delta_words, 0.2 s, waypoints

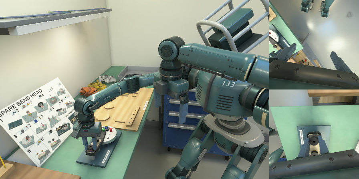R -217 579 640, -1 100 0, -100 -1 5, 27. L 101 335 529, 0 100 0, 53 0 -85, 110. Base. Camera 662, -2 43 90, 100 4 0

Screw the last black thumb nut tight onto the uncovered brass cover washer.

R near 1 tipnear 1 cw 29 tipright 1 close 26 L right 0 B500500500
